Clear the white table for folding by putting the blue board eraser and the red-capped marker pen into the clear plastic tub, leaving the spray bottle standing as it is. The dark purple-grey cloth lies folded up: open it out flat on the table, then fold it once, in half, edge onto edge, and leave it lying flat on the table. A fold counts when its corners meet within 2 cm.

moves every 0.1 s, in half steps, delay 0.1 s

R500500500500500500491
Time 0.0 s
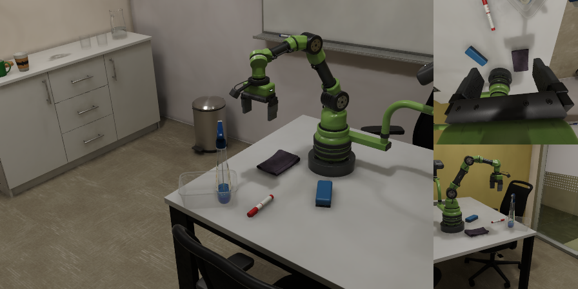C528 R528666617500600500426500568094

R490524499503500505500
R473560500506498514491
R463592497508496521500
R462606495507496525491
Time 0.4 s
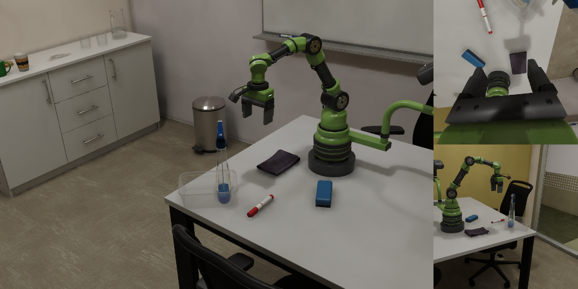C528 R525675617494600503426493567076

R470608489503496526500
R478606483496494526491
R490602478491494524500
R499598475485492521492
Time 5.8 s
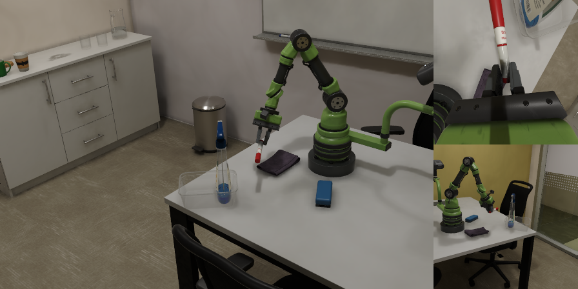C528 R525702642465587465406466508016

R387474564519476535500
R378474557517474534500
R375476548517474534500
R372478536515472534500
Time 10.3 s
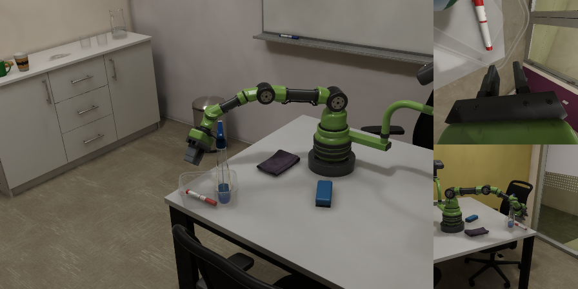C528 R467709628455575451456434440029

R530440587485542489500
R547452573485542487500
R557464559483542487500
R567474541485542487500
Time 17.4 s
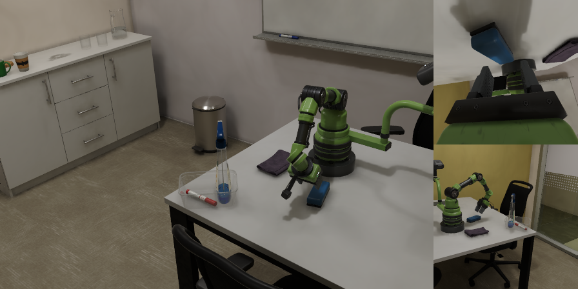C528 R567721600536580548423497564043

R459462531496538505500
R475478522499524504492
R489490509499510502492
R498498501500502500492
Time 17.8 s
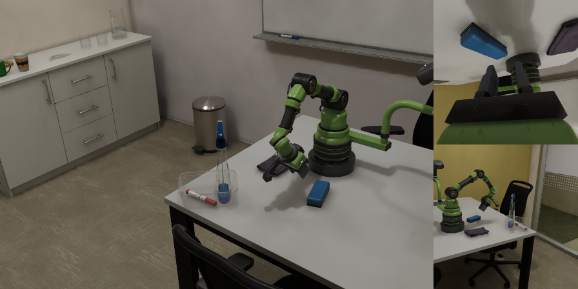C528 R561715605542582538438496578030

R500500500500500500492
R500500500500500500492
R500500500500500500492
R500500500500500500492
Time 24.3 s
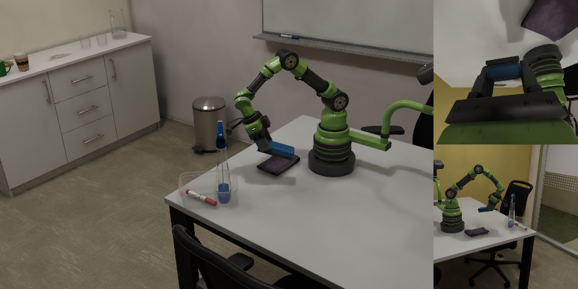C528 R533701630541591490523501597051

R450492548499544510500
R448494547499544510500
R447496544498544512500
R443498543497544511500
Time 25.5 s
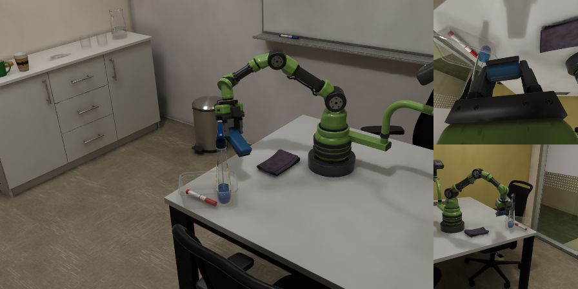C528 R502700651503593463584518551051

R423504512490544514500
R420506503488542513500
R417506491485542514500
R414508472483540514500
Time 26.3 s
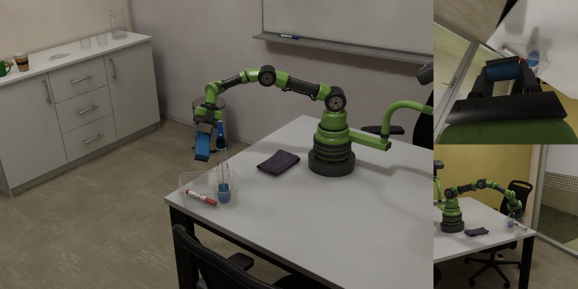C528 R475703644470584455594534503051

R475520396496504505500
R491518407501498504500
R499516420503494503500
R504512447
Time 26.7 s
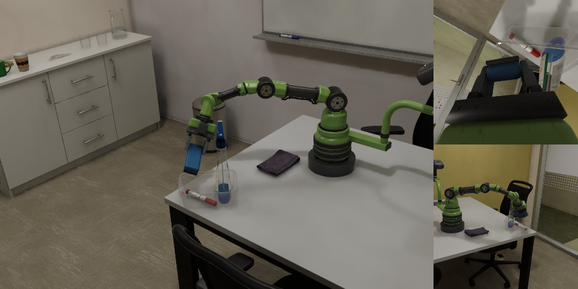C528 R471706627466582454593538499051

hold
hold
hold
hold
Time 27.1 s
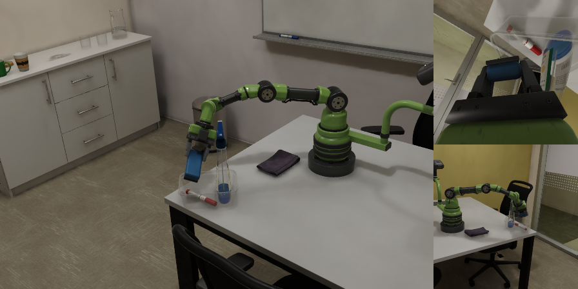C528 R471707623467582454593538501051

R500520492
R500542485
R500560479
R500560479
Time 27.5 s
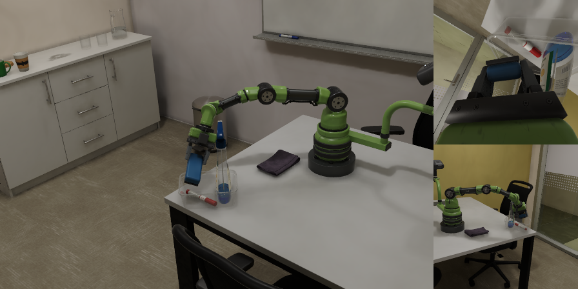C528 R471713621467582454593538501051

R499554481
R500544485
R501536490
R500530492
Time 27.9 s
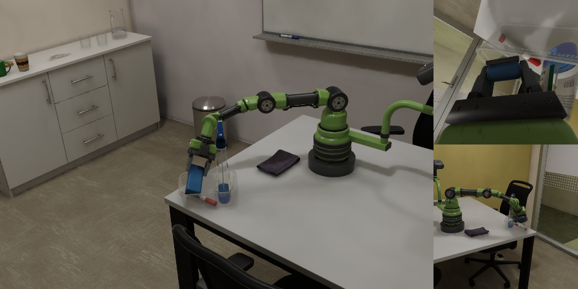C528 R471721618467582454593538501051

R500520494
R499512496500500500510
R501504498500500500509
hold
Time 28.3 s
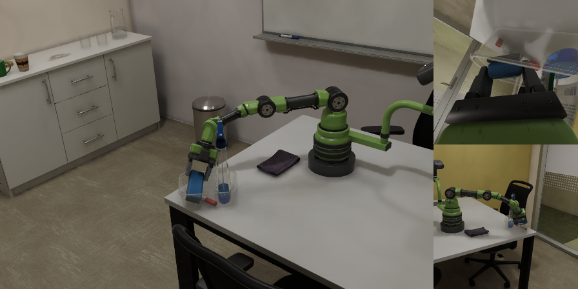C528 R471724617467582454593538501060

hold
hold
hold
R497478510
R496454522500502500500
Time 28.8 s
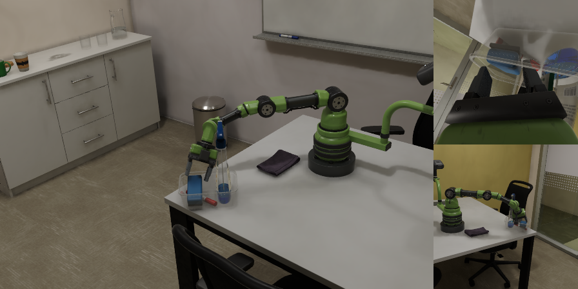C528 R471724617467582454593538501060

R494434542502506499500
R498428560504510495500
R509438586505520489500
R522454605507528483496
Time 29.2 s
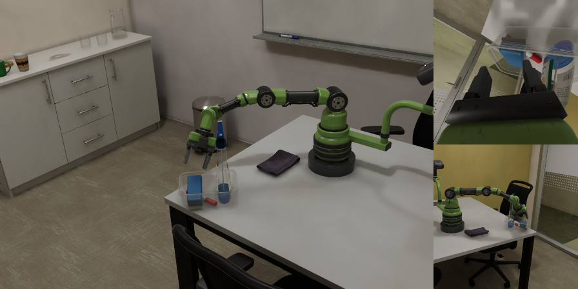C528 R471712627466584457593536496060

R540476608508534480500
R553494602509536476496
R567510589510538474500
R577518578511538472495
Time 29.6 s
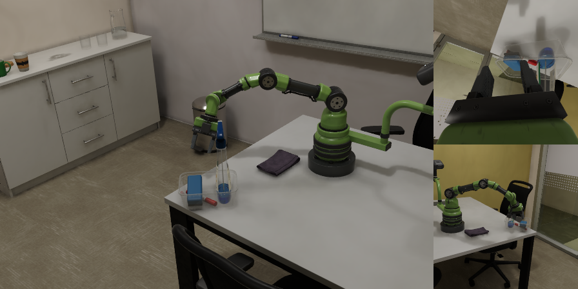C528 R479709644470590468595524478052

R589524565511538470500
R600524556511536470496
R612526544511536470500
R622524533513536471496
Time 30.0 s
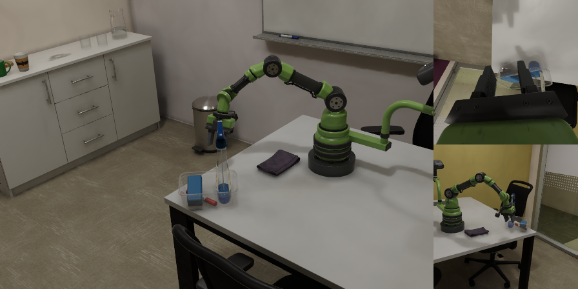C528 R495713655480596480590510459043

R630522521513534471500
R637518510514532473495
R640514499516528476500
R640508488515526477500
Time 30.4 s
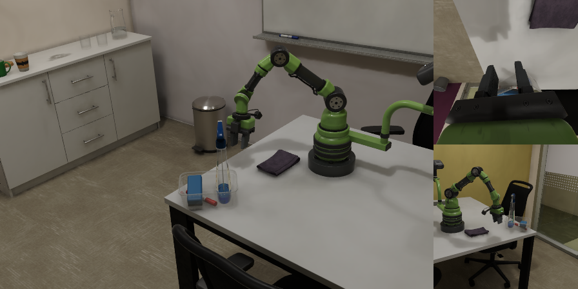C528 R518716658492599491582501442034

R637504475516522482500
R627500467514518488500
R590500473
R546500485
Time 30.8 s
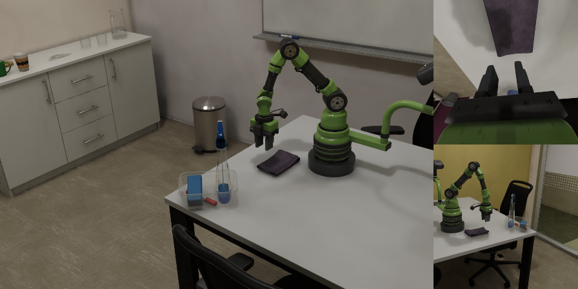C528 R540716653499600500574501433034

R514500494501502498500
hold
hold
hold
R500544500
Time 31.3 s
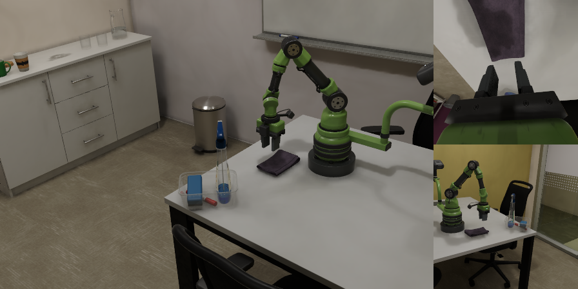C528 R541716653499600500574500433034

R500586500
R500608500
R500598500
R500576500500500500500
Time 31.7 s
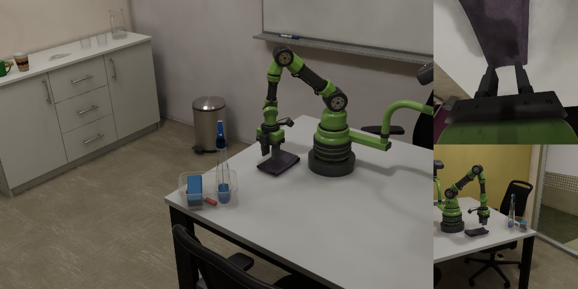C528 R541730653500600500574500433034

R500556500
R500532500
hold
hold
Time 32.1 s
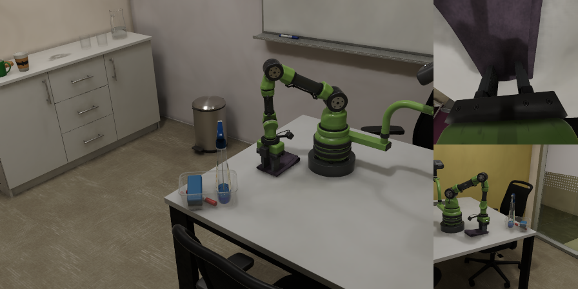C528 R541739653500600500574500433034

hold
R500504500500500500494
hold
R500504500500500500494
hold
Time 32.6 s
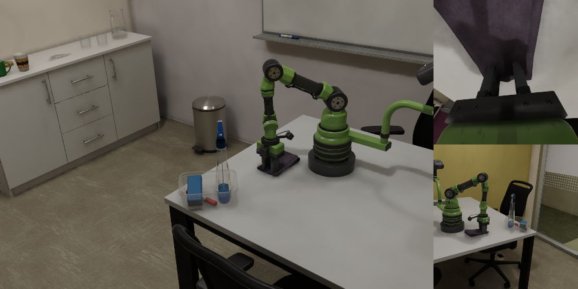C528 R541739653500600500574500433023

R502504501500500500494
hold
R502504501500500500494
hold
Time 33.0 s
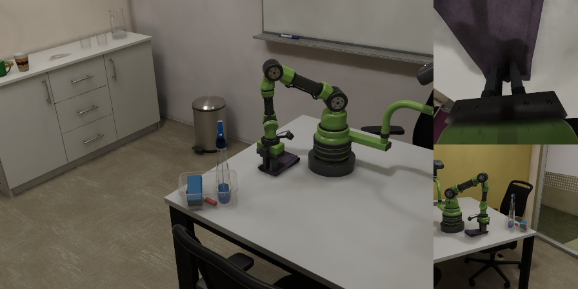C528 R541739653500600500574500433013

R500504500500500500496
hold
R500504500500500500497
hold
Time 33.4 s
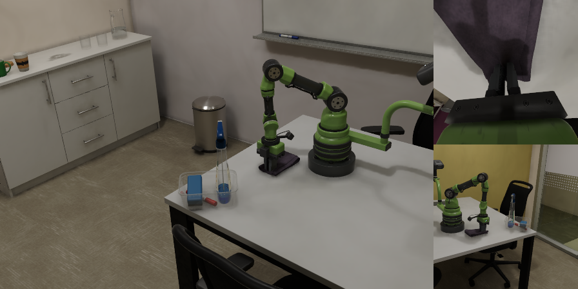C528 R541739653500600500574500433004

R500504500501500498497
hold
hold
R500502500500500500504
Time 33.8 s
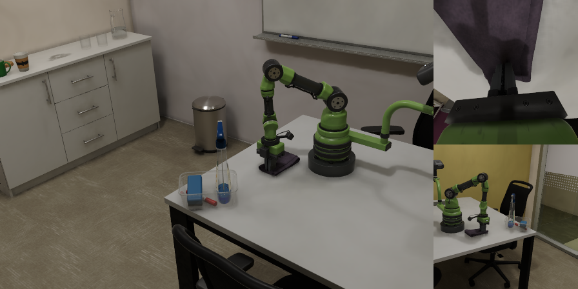C528 R541739653500600500574500433003

hold
hold
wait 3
R500504500500500500534
hold
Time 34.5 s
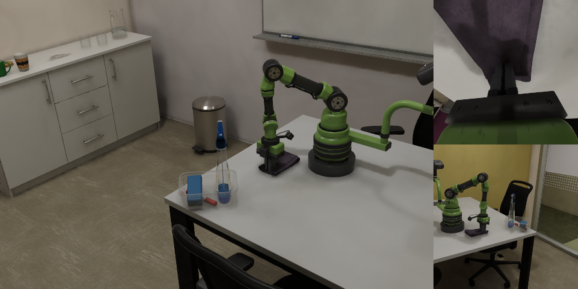C528 R541739653500600500574500433007

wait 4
R500506500
hold
hold
hold
R500504500500500500494
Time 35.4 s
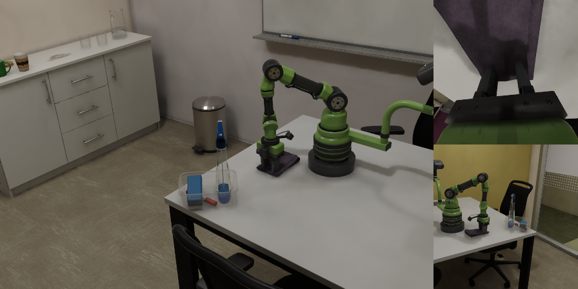C528 R541739653500600500574500433036

hold
R502504501500500500494
hold
R502506501500500500494
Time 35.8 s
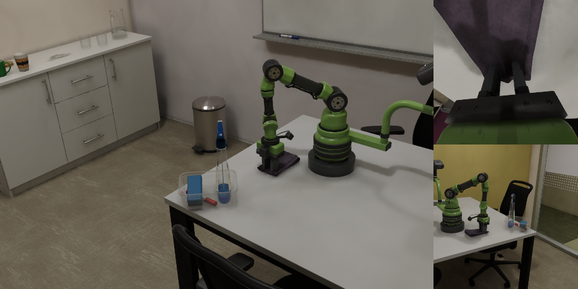C528 R541739653500600500574500433026

hold
R500506500500500500494
hold
R500506500500500500494
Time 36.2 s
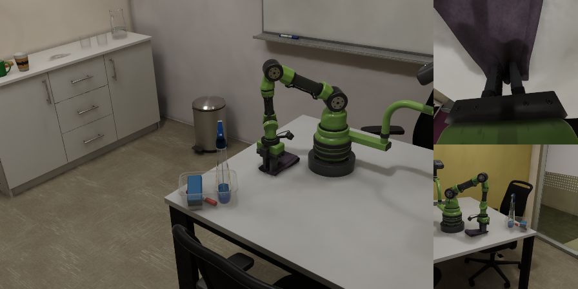C528 R541739653500600500574500433017

hold
hold
hold
R500506500500500500494
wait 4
R501506498500500500517
hold
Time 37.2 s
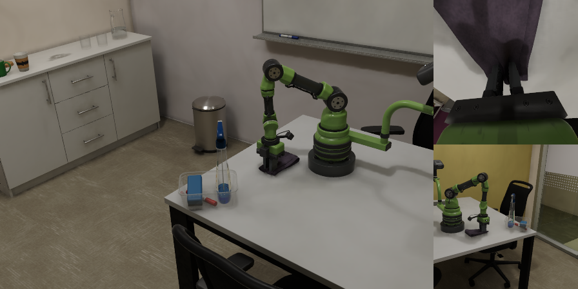C528 R541739653500600500574500433015

hold
hold
hold
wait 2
R502504501
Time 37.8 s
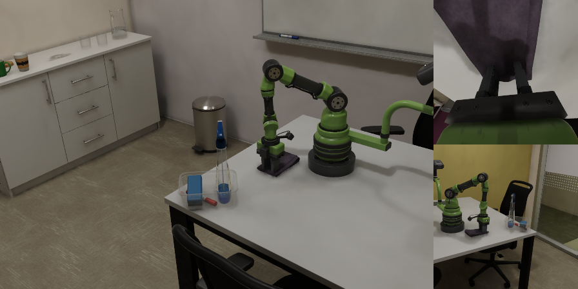C528 R541739653499600500574501433031

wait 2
R500504500501500498494
hold
R500504500500500500494
hold
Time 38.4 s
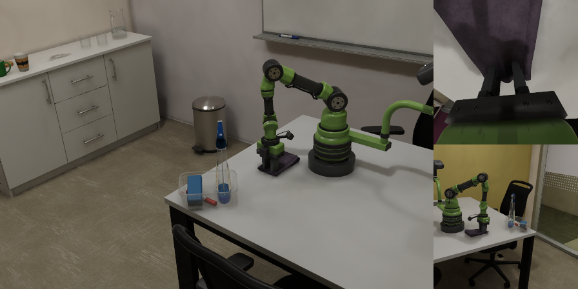C528 R541739653500600500574500433021

R500504500500500500494
hold
R500506500500500500494
hold
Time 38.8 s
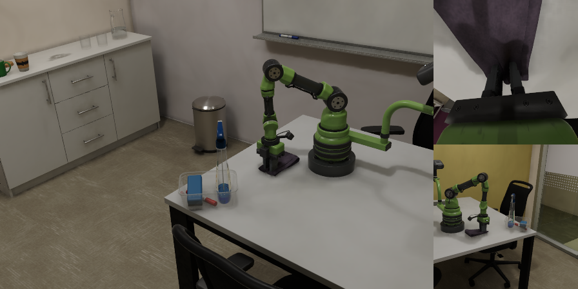C528 R541739653500600500574501433015

hold
hold
R502506501498500499525
hold
hold
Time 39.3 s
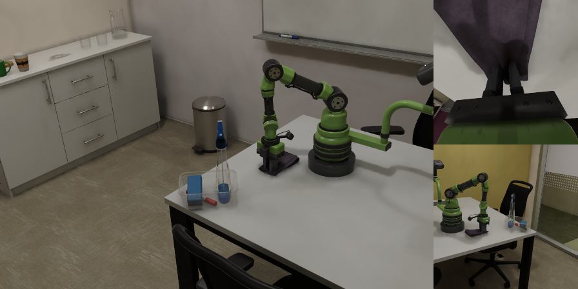C528 R541739653500600500574500433036

R500504500501500498500
R500500500
R500486500
R498476499500500500494
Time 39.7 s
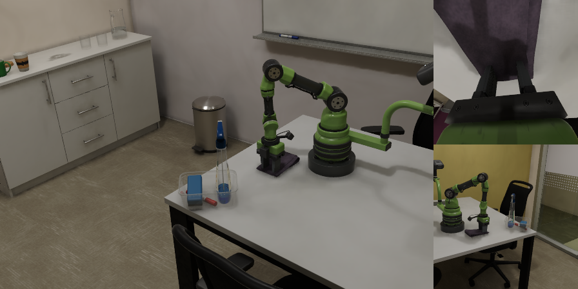C528 R541739653500600500574500433039

R494478498
R491486495
hold
hold
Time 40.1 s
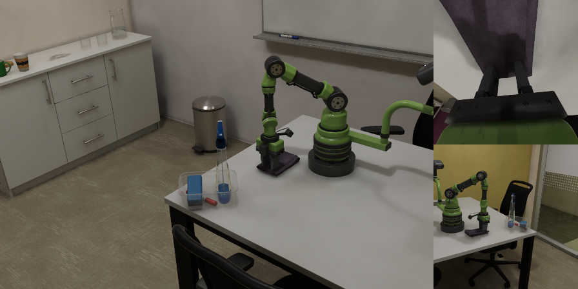C528 R540735652500600500574500433033

hold
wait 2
R500514500
R500526500
R500528500
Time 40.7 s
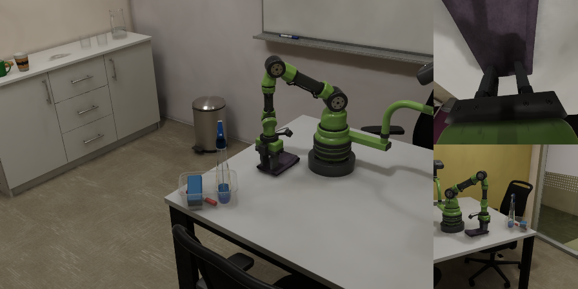C528 R540736652500600500574500433033

hold
hold
R500504500
hold
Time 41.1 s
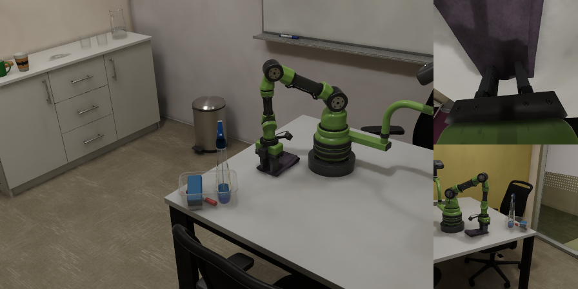C528 R539739652500600500574500433033

hold
R500504500500500500494
hold
R500504500500500500494
hold
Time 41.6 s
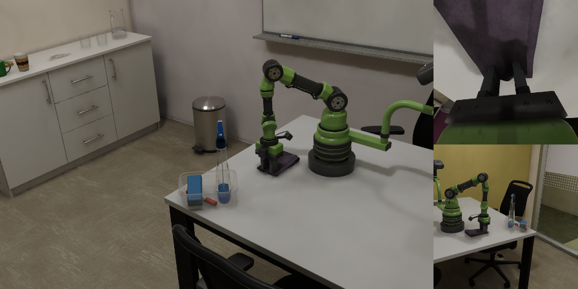C528 R539739652500600500574500432022

R500504500500500500494
hold
R500506500500500500494
hold
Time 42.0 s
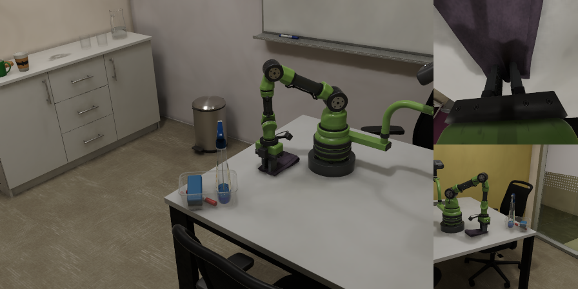C528 R539739652500600500574500432013

R500506500500500500495
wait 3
R502498501500500500496
R502488501500500500504
R501478502
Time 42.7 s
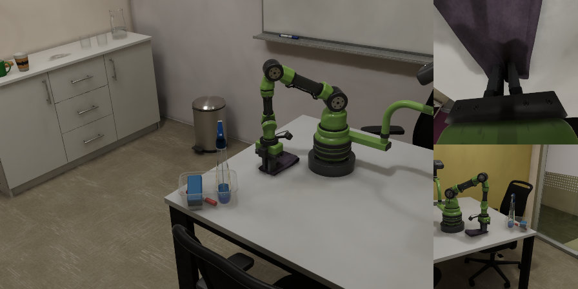C528 R540738652500600500574500432012

R503472503500500500504
R503466503
R503464503
R503472503
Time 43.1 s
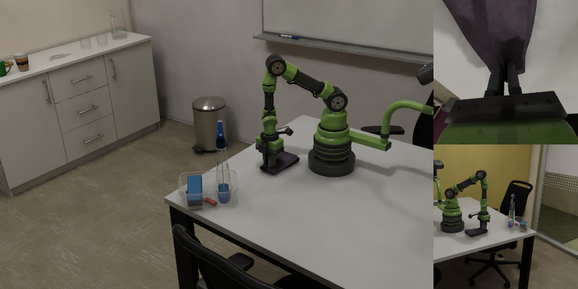C528 R540732653500600500574500432011

hold
hold
hold
hold
R496520499
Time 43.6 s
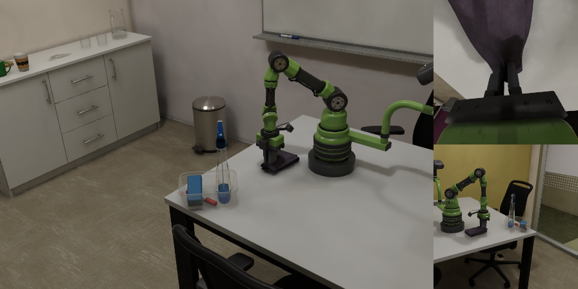C528 R540731653500600500574500432011

R495540496
R495548494
R497538495500500500526
R499522498
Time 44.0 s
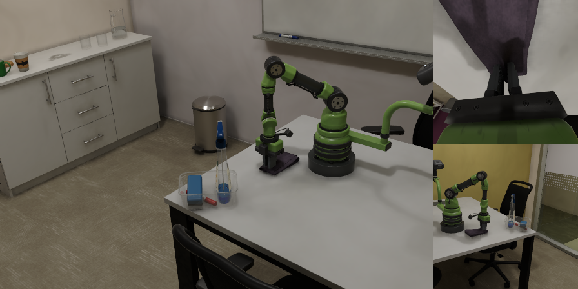C528 R540738652500600500574500432026

R500510500
hold
R500500500
R500490500
R500480500500500500494
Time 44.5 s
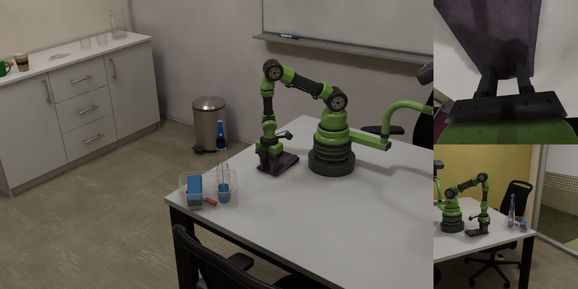C528 R540738652500600500574500432037

R500482500
R500490500500500500497
hold
hold
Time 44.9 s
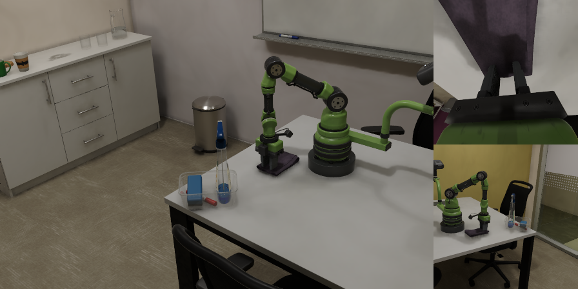C528 R540736652500600500574500432028

R500512500
R499522502
R499524502
R500516500
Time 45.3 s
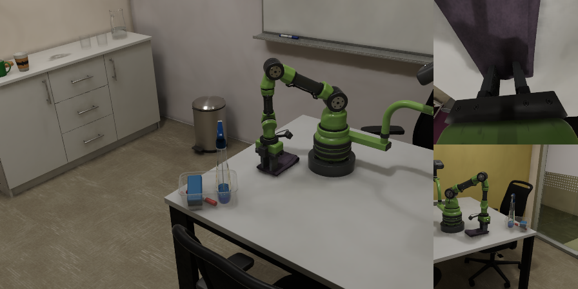C528 R539739652500600500574500432028

hold
hold
hold
R500504500500500500494
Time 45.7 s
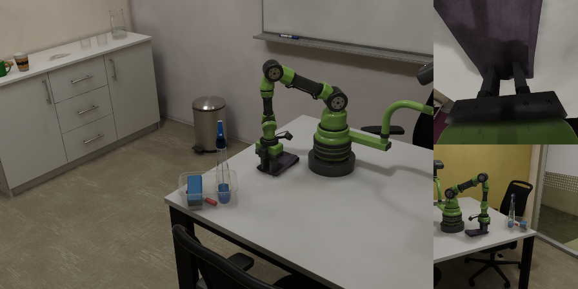C528 R539739652500600500574500432028

hold
R500504500500500500494
hold
R500504500500500500494
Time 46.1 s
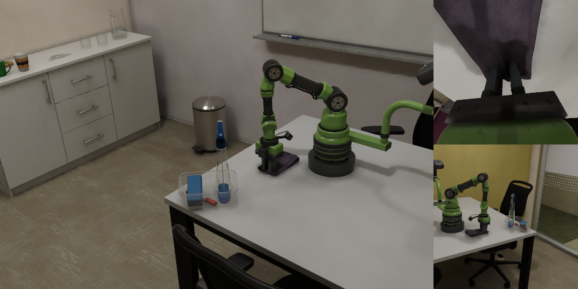C528 R539739652500600500574500432017

hold
R500506500500500500496
hold
R500506500500500500496
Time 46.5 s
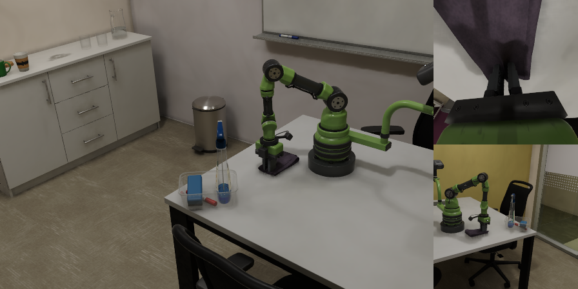C528 R539739652500600500574500432010

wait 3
R500498500500500500497
R502488501
R501478502500500500497
R503470503
